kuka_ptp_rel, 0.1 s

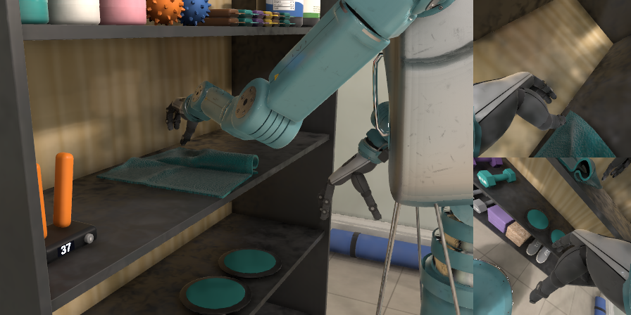R joints -16 13 -42 129 -29 -77 42, 252 -88 608, -17 0 -99, 99 0 -17, 96, tips 15 -12 123, 21 106 124, 4 106 125. L joints 56 -3 -49 60 -1 -25 32, 698 -89 747, 48 -27 -84, -72 42 -55, 40, tips 15 -19 124, 21 -74 125, 4 -74 125. Torso joints 182. Camera -1 922 1001, 45 -86 -25, -88 -47 0

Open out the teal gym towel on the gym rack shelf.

R: PTP_REL {A1 0.04, A2 -0.02, A3 0.03, A4 -0.17, A5 0.06, A6 0.08, A7 0.03}
L: PTP_REL {A1 0.16, A2 2.20, A3 -1.77, A4 3.95, A5 1.28, A6 -2.78, A7 1.55}
L: GRIP(40.7)
